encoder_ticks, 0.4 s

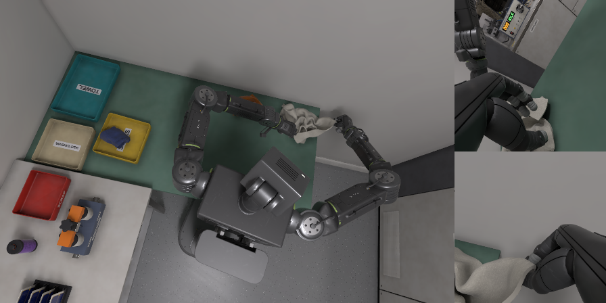R joints 101 49 -140 75 37 1 103, 658 -322 81, 21 39 -90, 98 -11 18, 0, tips 13 30 105, 17 43 106, 4 41 107, -10 38 102, -23 40 92. L joints 82 18 -106 91 83 -21 -21, 498 -112 76, 26 -20 -94, 3 98 -20, 28, tips 12 -19 104, 18 -59 105, 3 -60 105, -11 -60 102, -24 -62 91. Torso joints 711. Base. Camera -81 108 1213, 32 1 -95, 36 -93 11
3192,2604,457,2904,2471,2062,3221,0,13,30,105,17,43,106,4,41,107,-10,38,102,-23,40,92,2983,2253,843,3084,2988,1808,1814,28,12,-19,104,18,-59,105,3,-60,105,-11,-60,102,-24,-62,91,711,0,0,2048

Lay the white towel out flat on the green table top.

3230,2586,393,2904,2433,2089,3277,0,16,60,91,16,26,98,4,31,101,-10,38,102,-23,39,92,2983,2253,843,3084,2987,1808,1814,28,13,-19,104,18,-59,105,3,-60,105,-11,-61,102,-24,-62,91,711,0,0,2048
